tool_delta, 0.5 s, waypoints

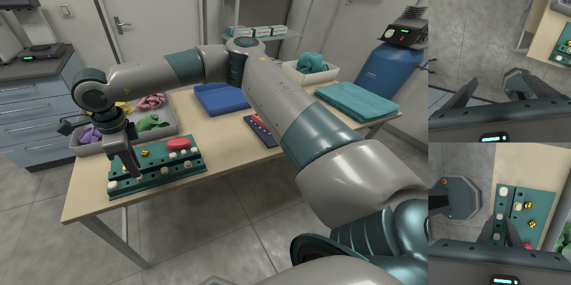R -240 425 325, 0 100 0, -36 0 93, 31. L -551 251 65, 0 100 0, 68 0 73, 128. Base. Head -28 44. Camera 515, 0 69 72, 100 0 0

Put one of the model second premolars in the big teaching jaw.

R500501539500500499500 L500500500 E500500
